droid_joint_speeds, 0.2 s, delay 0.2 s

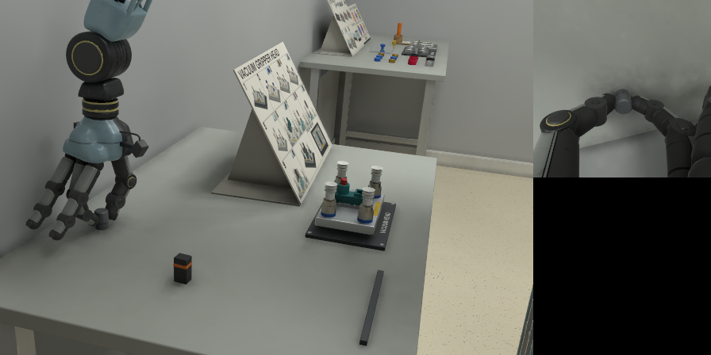R joints -32 87 -7 69 23 24 -68, 707 350 33, 1 4 -100, 19 98 4, 17, tips 0 -20 175, 30 117 164, 0 21 177, -30 117 163. Torso joints 910. Base. Camera 49 1141 488, 37 -86 -35, -91 -41 5

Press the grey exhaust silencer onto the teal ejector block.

[0.01, -0.22, 0.02, 0.25, -0.03, -0.04, -0.01, 0.99, 0.000, 0.000, 0.000, 0.000, -0.013, 0.008, 0.000, 0.000, 0.000, 0.000, -0.014, 0.009, 0.000, 0.000, 0.000, 0.00]
